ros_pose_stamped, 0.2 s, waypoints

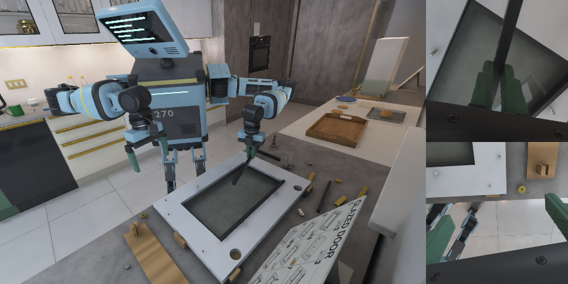R 504 -45 262, 4 4 -100, 74 -68 0, 110. L 334 349 128, 0 0 -100, 57 82 0, 11. Base. Camera 1066 128 610, -88 6 -47, 10 99 -5
right_pose: {position: {x: 0.5036, y: -0.0446, z: 0.2622}, orientation: {x: -0.915, y: -0.403, z: -0.025, w: 0.011}}
right_gripper: {position: 0.1100}
left_pose: {position: {x: 0.3335, y: 0.3494, z: 0.1285}, orientation: {x: 0.297, y: 0.955, z: 0.002, w: 0.001}}
left_gripper: {position: 0.0108}
base: {forward: 0.0000, left: 0.0000, turn_left: 0.000}

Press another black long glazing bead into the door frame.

right_pose: {position: {x: 0.5038, y: -0.0448, z: 0.2617}, orientation: {x: -0.915, y: -0.403, z: -0.025, w: 0.011}}
left_pose: {position: {x: 0.3463, y: 0.3029, z: 0.1271}, orientation: {x: 0.334, y: 0.943, z: -0.001, w: 0.001}}
left_gripper: {position: 0.0000}
